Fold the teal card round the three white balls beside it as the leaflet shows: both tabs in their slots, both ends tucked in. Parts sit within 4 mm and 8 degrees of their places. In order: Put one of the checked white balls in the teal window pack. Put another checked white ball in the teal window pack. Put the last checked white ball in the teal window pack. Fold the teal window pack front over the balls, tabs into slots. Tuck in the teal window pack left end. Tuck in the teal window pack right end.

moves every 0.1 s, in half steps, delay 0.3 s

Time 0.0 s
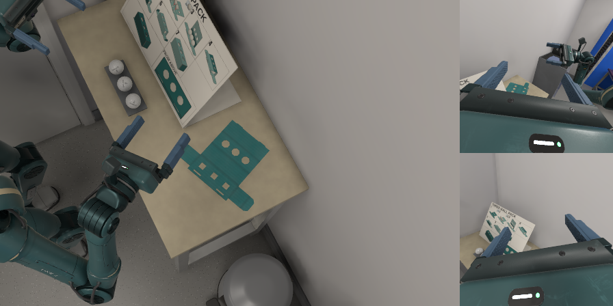C573 R481762343551506586579458456110e444829271 L431753391586507449449500414110e384824426

hold
B500499501
B500496502
B500492504
B500488506
B499484508
B499480509
B500476511
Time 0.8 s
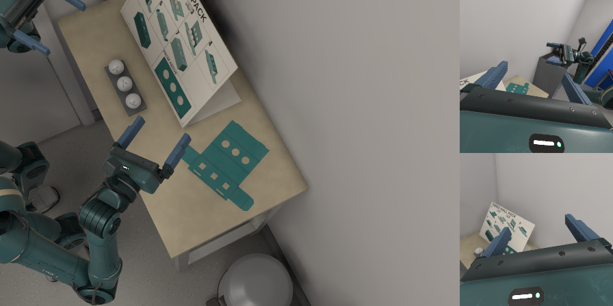C573 R482762342551506586579457456110e445829270 L432753390586507450450500414110e384824425

B500473513
B499471515
B499469516
B500467516
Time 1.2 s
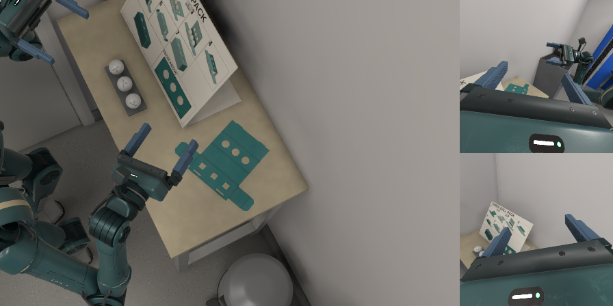C573 R487762338548506588581457459110e453829264 L435753384588507453453500412110e387824416

B500464517
B500463518
B499462519
B499461519
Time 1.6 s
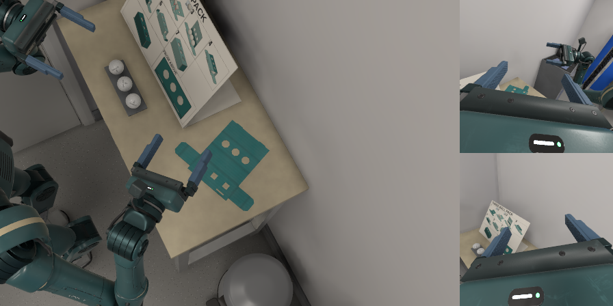C573 R494762333544506590582457463110e464829257 L440753376590507457457500410110e390824405

B499462519
B500462519
B500463518
B500464518
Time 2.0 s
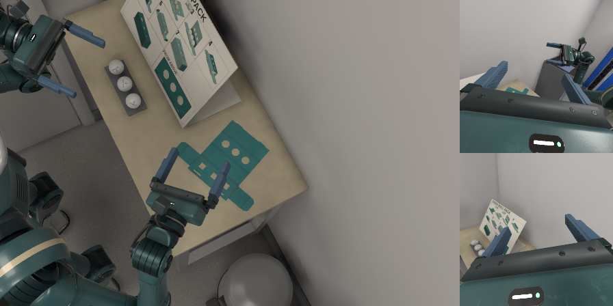C573 R501762327539506592584457467110e474829251 L445753368592507462461500408110e394824396

B499466517
B499468516
B500470515
B500473513
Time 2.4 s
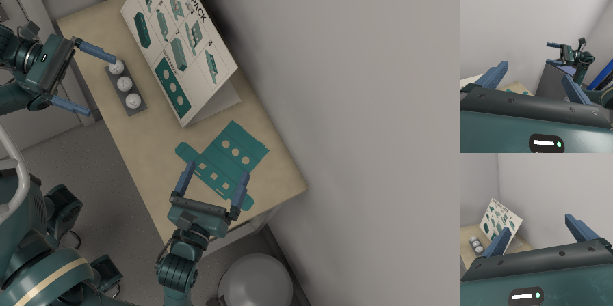C573 R511762321533506594586458472110e490829242 L453753358594507467467500406110e400824382

B499476512
B499479510
B500483508
B500487506
